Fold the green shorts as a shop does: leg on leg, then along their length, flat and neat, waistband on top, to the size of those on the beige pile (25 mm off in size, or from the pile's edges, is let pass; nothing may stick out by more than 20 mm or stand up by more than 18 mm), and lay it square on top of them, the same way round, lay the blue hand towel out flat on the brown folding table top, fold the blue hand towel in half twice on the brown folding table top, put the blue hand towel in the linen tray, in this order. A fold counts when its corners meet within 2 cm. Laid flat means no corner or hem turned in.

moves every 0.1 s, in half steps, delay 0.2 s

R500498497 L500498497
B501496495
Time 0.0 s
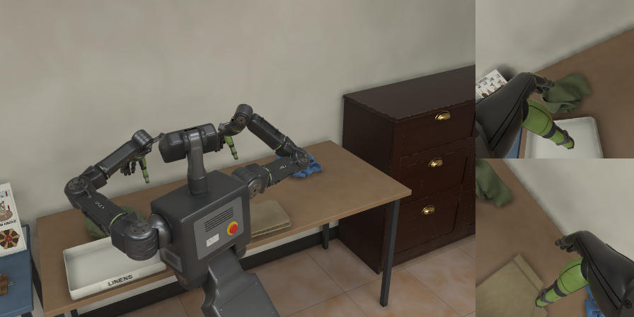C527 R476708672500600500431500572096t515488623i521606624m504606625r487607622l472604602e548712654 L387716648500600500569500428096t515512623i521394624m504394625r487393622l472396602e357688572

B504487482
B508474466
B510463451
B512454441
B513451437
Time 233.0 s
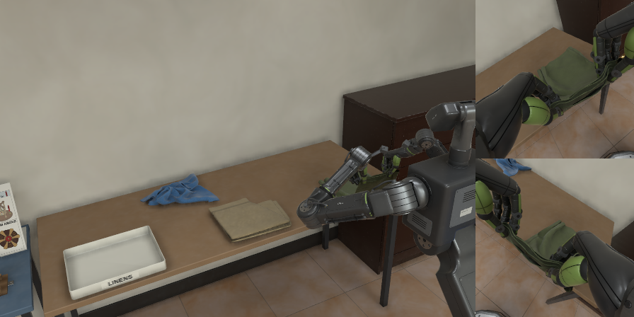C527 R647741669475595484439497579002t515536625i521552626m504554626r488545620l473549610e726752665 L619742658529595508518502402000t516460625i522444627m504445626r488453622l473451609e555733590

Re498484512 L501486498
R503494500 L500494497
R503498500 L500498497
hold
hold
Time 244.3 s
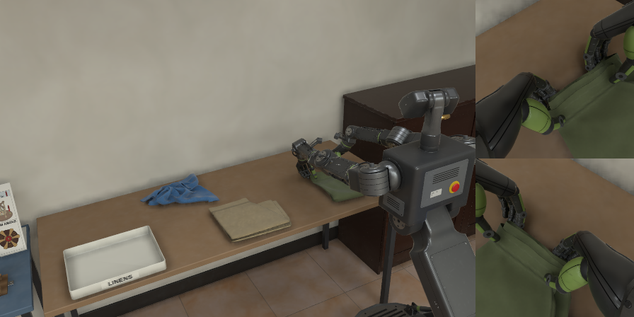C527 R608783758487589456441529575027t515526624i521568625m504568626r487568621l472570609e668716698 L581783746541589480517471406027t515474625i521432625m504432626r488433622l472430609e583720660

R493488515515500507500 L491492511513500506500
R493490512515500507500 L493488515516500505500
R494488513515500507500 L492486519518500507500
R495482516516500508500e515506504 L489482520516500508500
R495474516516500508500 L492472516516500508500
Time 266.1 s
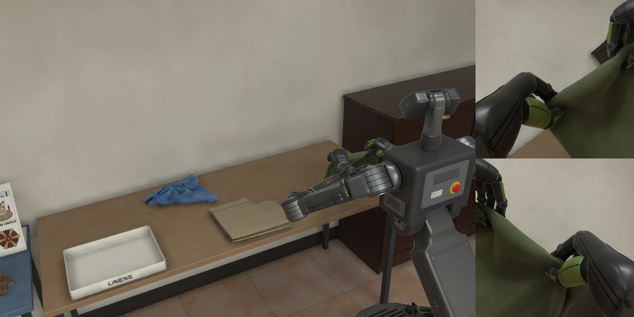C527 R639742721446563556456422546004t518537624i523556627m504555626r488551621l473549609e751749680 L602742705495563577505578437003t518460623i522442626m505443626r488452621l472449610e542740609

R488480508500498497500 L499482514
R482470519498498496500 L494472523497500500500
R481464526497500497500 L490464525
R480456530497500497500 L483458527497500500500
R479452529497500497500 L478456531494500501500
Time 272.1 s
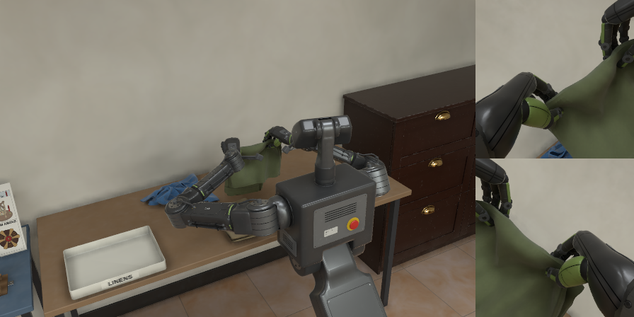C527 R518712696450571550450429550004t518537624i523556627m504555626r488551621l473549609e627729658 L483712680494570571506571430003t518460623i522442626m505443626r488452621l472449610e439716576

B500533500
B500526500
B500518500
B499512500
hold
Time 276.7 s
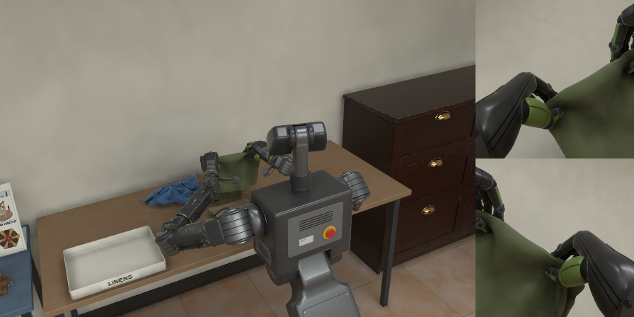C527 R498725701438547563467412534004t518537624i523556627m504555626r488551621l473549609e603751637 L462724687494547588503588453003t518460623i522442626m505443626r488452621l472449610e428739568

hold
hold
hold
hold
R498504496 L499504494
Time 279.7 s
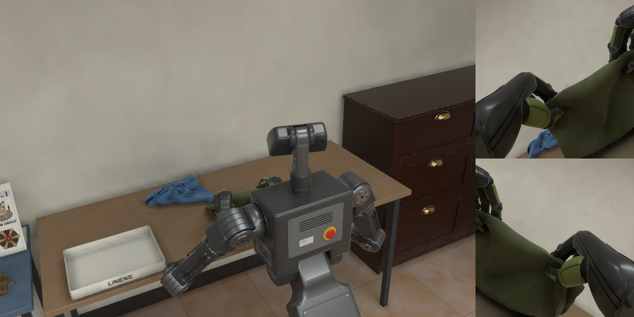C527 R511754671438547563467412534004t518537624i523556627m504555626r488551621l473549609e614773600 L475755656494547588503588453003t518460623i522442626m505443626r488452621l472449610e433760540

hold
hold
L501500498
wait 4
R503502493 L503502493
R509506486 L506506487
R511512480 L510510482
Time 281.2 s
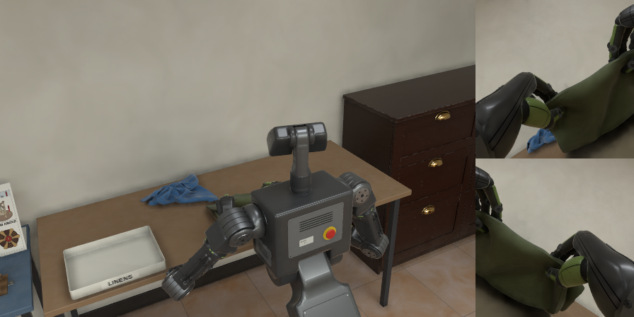C527 R513759666438547563467412534004t518537624i523556627m504555626r488551621l473549609e615775591 L477759651494547588503588453003t518460623i522442626m505443626r488452621l472449610e435762536

R514524473 L511526473
R517526473 L513528472
R517526473 L514528473
R515526476 L515526476
R513528477 L512526476
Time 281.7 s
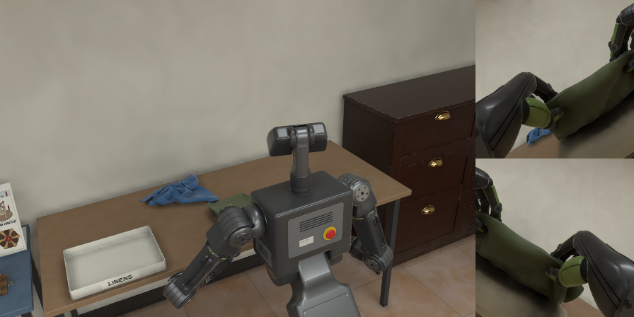C527 R517766659438547563467412534004t518537624i523556627m504555626r488551621l473549609e614777575 L480766643494547588503588453003t518460623i522442626m505443626r488452621l472449610e437764529

R512528476 L512528476
R510526475 L510528478
R508524478498500499500e478494454 L511524480
R505520484 L510518485497500500500
R504514488497500497500 L508512491
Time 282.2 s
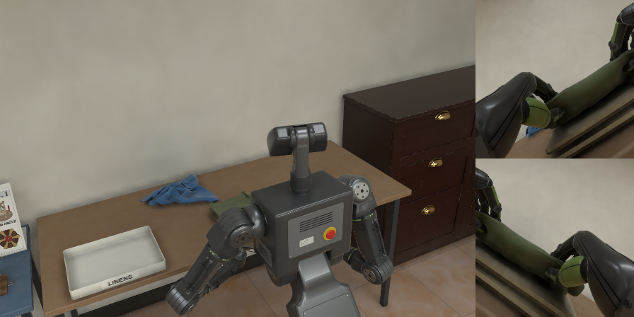C527 R521773652438547563468412534004t518537624i523556627m504555626r488551621l473549609e608777559 L484774637494547588503588453003t518460623i522442626m505443626r488452621l472449610e440765524

L504506495497500500500
hold
hold
hold
hold
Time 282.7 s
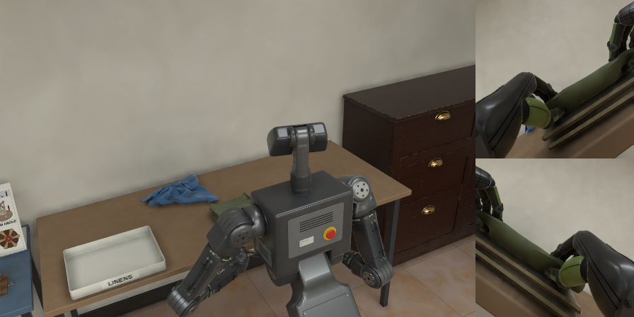C527 R522777649439549563466413535004t518537624i523556627m504555626r488551621l473549609e607776554 L485777634494548587503588452003t518460623i522442626m505443626r488452621l472449610e441766522

R502500501
R500500503 L500498503
hold
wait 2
R499488504t501529487i497481492m500491496r500499499l499502501 L499488504498500499500t501475488i498517493m500509495r500500499l500498500
R498478506498500499500t499512495i498495497m500501498r499508500l499508501 L498478506496500499500t499491496i498505497m499500498r500492501l499493500
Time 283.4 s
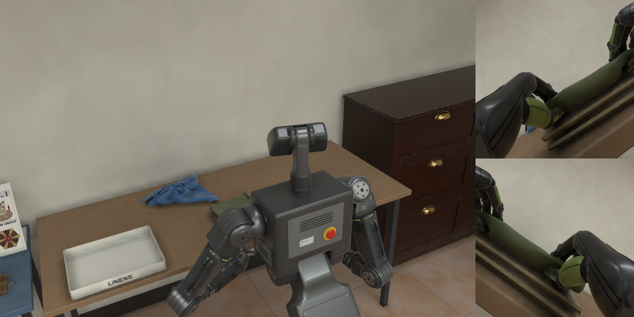C527 R522777650439549563466413535004t518537624i523556627m504555626r488551621l473549609e607776554 L485777634494548587503588452003t518460623i522442626m505443626r488452621l472449610e441766522

R499482504t498492499i498512500m500511499r500514501l499517501 L498482506t497511500i499492499m499489499r500484501l499485501
R500494503498500499500t498485500i499515499m500516500r500516500l500519500 L500492503t497517501i499487499m500486499r500482501l500483500
R500498500t498483501i499515499m500515500l500512500 L501498498t498519501i500487500m500487499
R501496498t498486501i500508499m500508500r500508500l501507499 L503498497t498515500m500494500r500491500l501493499
R503496497t499493500i500502499m500501499r500504500l501505499 Lt499509500i500498500l501495499
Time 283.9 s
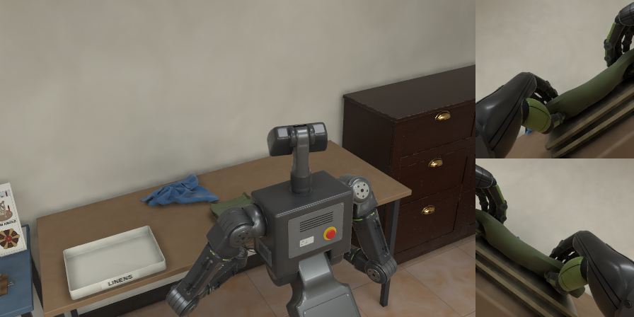C527 R521774650440550562465413536025t516527624i521568626m504568626r488566622l472567610e612776560 L485774635494550586503587450025t515472624i521432625m504432625r487435622l471433610e440765523

Rt500501500i500499500m500499500 L501498498t499505500
R502500494 L503498493t500498500
R506502489 L504498485t501496500i500501500l500499500e495494493
R510500482t500502500 L508498481t501494500
R510498478 L509498479
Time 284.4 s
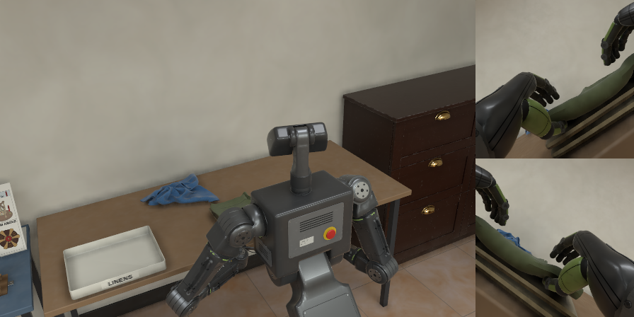C527 R522774649440550562465413536036t515521624i521572625m504572625r488572622l473574609e613775559 L486774634494550586503587450040t514482624i521428625m504428625r487428622l473427609e440765522

R511498473 L511500473t500498500
R513498472 L513500472
R513498472 L513500472
R513500472 L516498471
R514500470 L514498473
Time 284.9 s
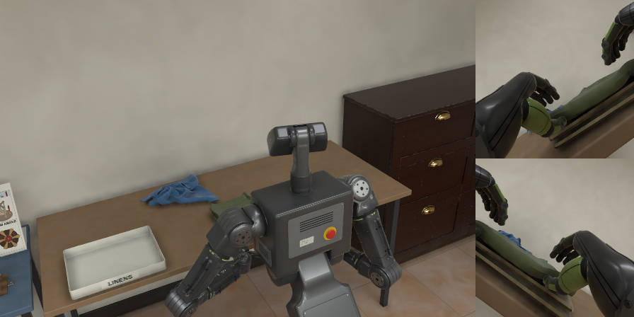C527 R525774643440550562465413536035t515522624i521571625m504572625r488572622l473574609e612772550 L488774627494550586503587450035t515478624i521429625m504428625r487428622l472426609e440764518

R516498471 L513498472
R510496478 L510496478
R508498484 L510498485
L507498495
R500500500
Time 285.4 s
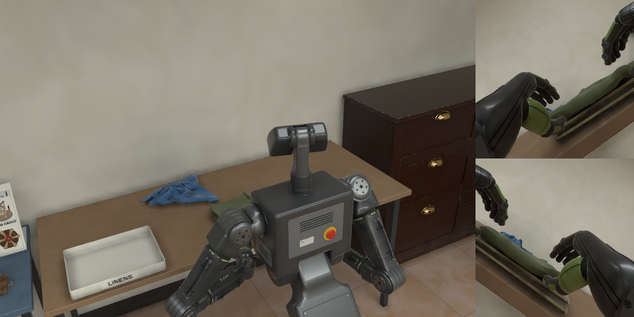C527 R528773634440550562465413536035t515522624i521571625m504572625r488572622l473574609e612768539 L492773619494550586503587450035t515478624i521429625m504428625r487428622l472426609e441764513

L500500503
hold
hold
R502500501
hold
L500502503
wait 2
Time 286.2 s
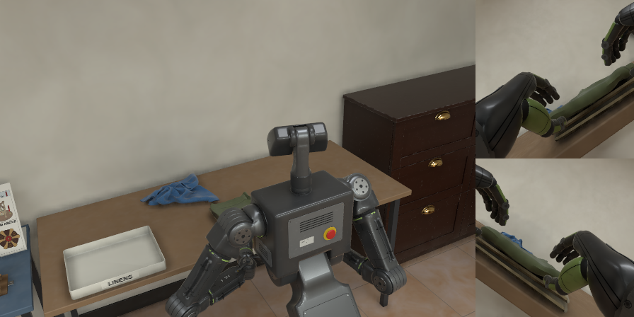C527 R529773634440550562465413536035t515522624i521571625m504572625r488572622l473574609e611767537 L492773619494550586503587450035t515478624i521429625m504428625r487428622l472426609e441764512

hold
R501482506 L497478503
R501462508 L496458505e488494508
R500448516498500499500 L496448512497498500500
R497442526495500496500 L491444524493496499500
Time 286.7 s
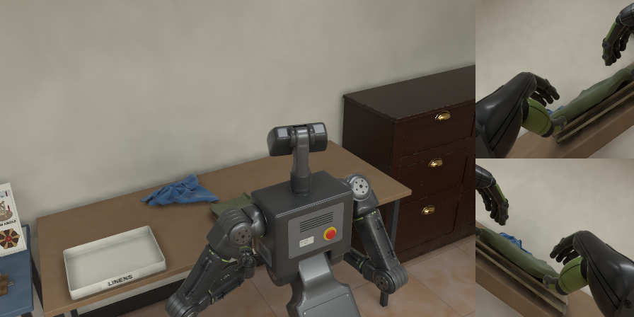C527 R529770634440550562465413536035t515522624i521571625m504572625r488572622l473574609e613767538 L492770619494550586504587450035t515478624i521429625m504428625r487428622l472426609e441764512

R491446549491500492500e589500683 L479448545488494498500
R484454570487500487500 L470454563483492499500
R480464582483500483500 L465458572478488498500e489502589
R478468585483502483500 L465460572477488497500
R481468580481506482500 L465462565477486494500
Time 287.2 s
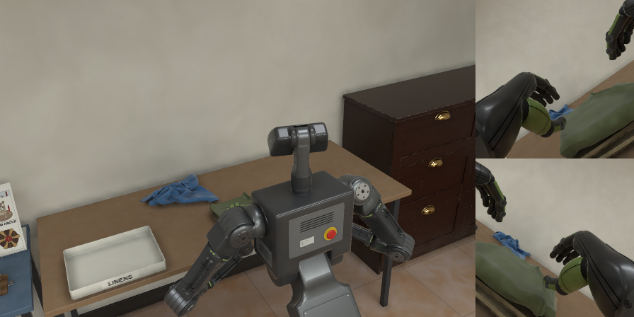C527 R527757646443559558459419542035t515522624i521571625m504572625r488572622l473574609e633767577 L487757629490559580507581442035t515478624i521429625m504428625r487428622l472426609e439764522

R486464574481508482500 L465464559474482491500
R491462568481508482500 L467466556472482493500e509482603
R494464567480510481500 L471468554474482494500
R495466566478510482500 L473474553475482493500
R496470562480508484500 L477478551474482491500
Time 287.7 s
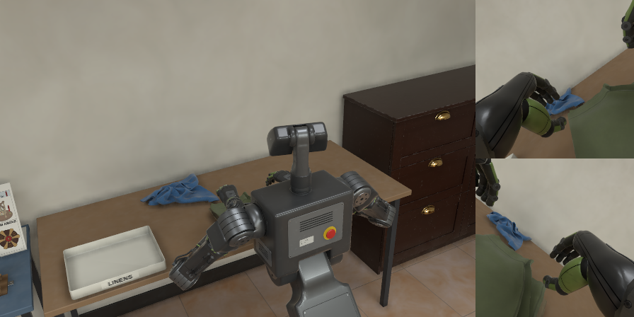C527 R523749667458577548450436559035t515522624i521571625m504572625r488572622l473574609e628758616 L477748647483577562521564426035t515478624i521429625m504428625r487428622l472426609e439762550

R496474559480508484500 L477478548475482490500e523468583
R493478559479510485500 L477480544478480490500
R491482559479510485500 L476482542479480488500
R492484558479510485500 L477484544477480487500
R494486552480510486500 L478486539479482488500e513452557
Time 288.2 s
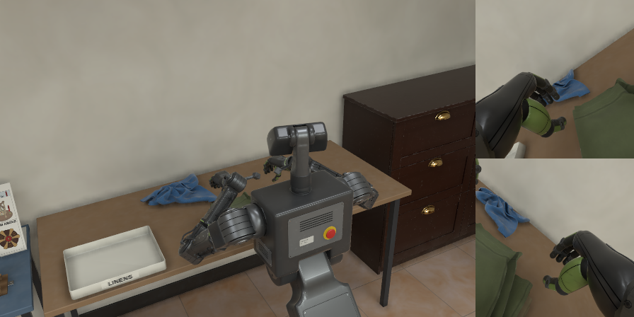C527 R522744685475591533448458574035t515522624i521571625m504572625r488572622l473574609e615748635 L471744660482591538540542419035t515478624i521429625m504428625r487428622l472426609e445755573

R497488544483510489500 L482490532482484490500e497448544
R496490533488508490500 L484492523486486491500e496456533
R495494522491506492500 L489494517489490494500
R497496510 L494496508e500482513
L497496500498498499500
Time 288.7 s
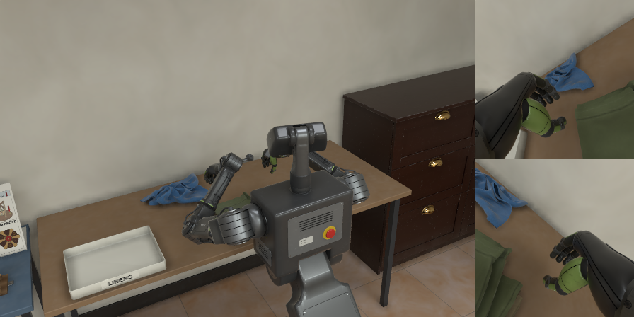C527 R522742697488597519451478584035t515522624i521571625m504572625r488572622l473574609e603740644 L466742669487597519556523420035t515478624i521429625m504428625r487428622l472426609e448743587

L498498496
hold
hold
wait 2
R498496496 L499496494
hold
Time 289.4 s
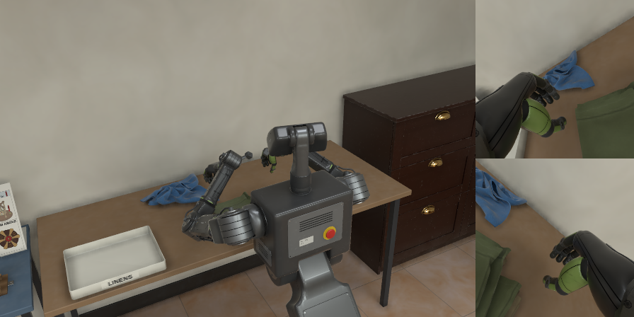C527 R521742698489598518451479585035t515522624i521571625m504572625r488572622l473574609e601739645 L465742669488598517558521421035t515478624i521429625m504428625r487428622l472426609e448740588

hold
R500498497
hold
B502501500
B508505502
B517511504
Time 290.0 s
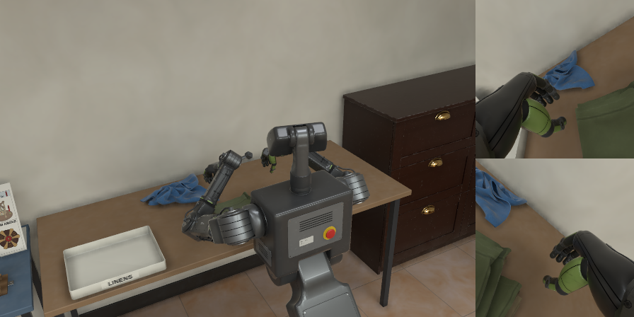C527 R521742698489598518451479585035t515522624i521571625m504572625r488572622l473574609e601739645 L465742669488598517558521421035t515478624i521429625m504428625r487428622l472426609e448741588

B527516506
B535521508
B543526510
B548530512
B551532512
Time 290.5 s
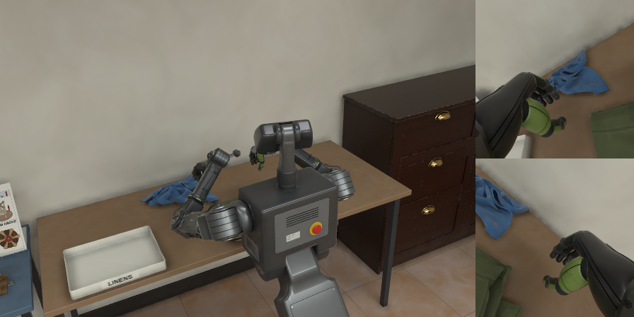C527 R505742706489598518449479584035t515522624i521571625m504572625r488572622l473574609e588739654 L450742676487598516559521422035t515478624i521429625m504428625r487428622l472426609e437741593

B553533513
B553533513
B551532512
B549530511
L501496496 B544527510
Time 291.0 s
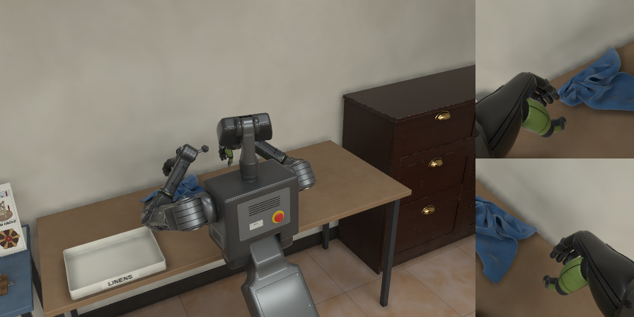C527 R469742722488598517445479581035t515522624i521571625m504572625r488572622l473574609e556739673 L415742690487598516563521425035t515478624i521429625m504428625r487428622l472426609e407741606

B537523509
B528518507
B519512504
B510506502
hold
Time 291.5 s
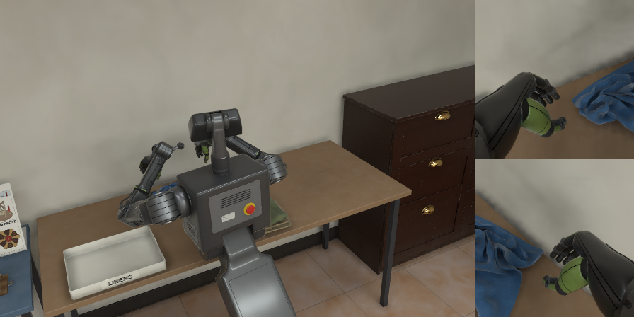C527 R443742733488598517443479579035t515522624i521571625m504572625r488572622l473574609e529739688 L390742699486598515566520427035t515478624i521429625m504428625r487428622l472426609e383741616

hold
hold
hold
hold
hold
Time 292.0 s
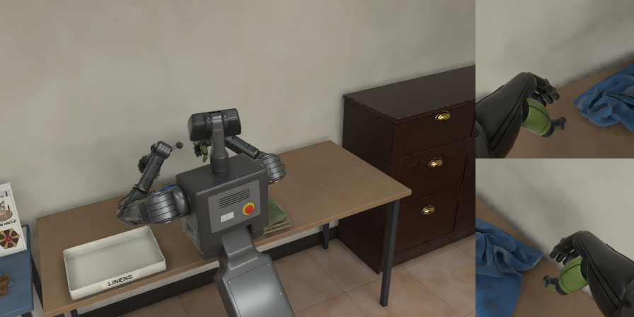C527 R442741733487598517443479579035t515522624i521571625m504572625r488572622l473574609e526739690 L389741699486598515565521427035t515478624i521429625m504428625r487428622l472426609e380741617

hold
hold
L494510508498500499500t500504500i500496500m500496500r500496500l500496500e493492499
L485526519497498497500e487486500
L475538531497498495500m500497500
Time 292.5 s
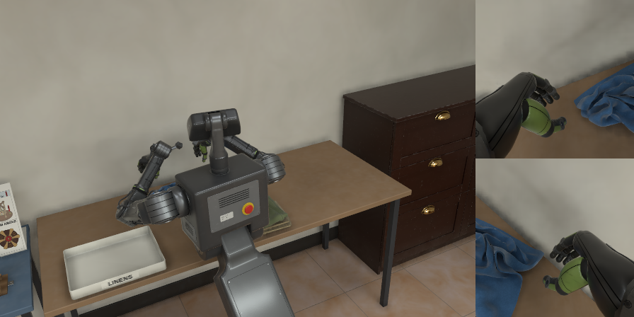C527 R442742733487598517443479579035t515522624i521571625m504572625r488572622l473574609e526739690 L389742699486598515565521427035t515478624i521429625m504428625r487428622l472426609e380740617

L470548537495498493500
L469560542493498492500
L470568543493498492500
L473572540493498492500
L472574534492498494500
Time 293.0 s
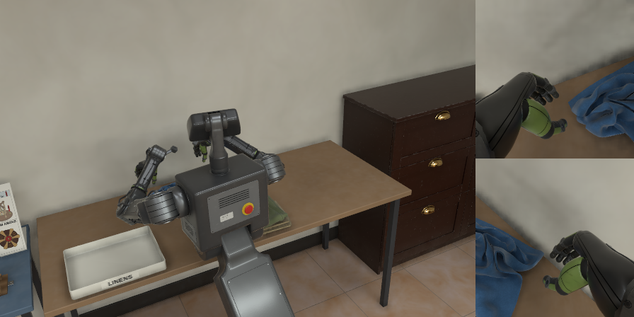C527 R442742733487598517443479579035t515522624i521571625m504572625r488572622l473574609e526739690 L382756709492599509568512428042t515482624i521425625m504425625r487424622l472422609e381739618

L474570528492498494500
L480562525493500492500
L483548517497500495500
L487536510498500496500
L493520505
